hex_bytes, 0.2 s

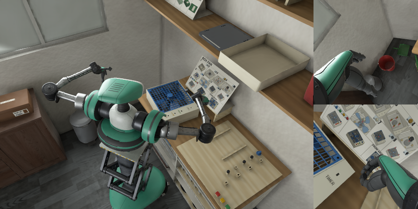R 339 1310 1165, 0 100 1, 71 -1 70, 12, tips 15 32 124, 24 58 125, 6 59 125, -10 43 56, -22 42 51. L -426 1175 1338, 0 100 0, 0 0 -100, 96, tips 15 12 123, 21 -106 124, 4 -106 125, -13 -107 122, -28 -104 102. Base. Camera 2271, 0 74 67, 100 1 0

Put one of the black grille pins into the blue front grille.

A928FB80B7FF807568FFF800800800800800800800800800800800800800800800800800800800800800000800800800800800800800800800800800800800800800800800800
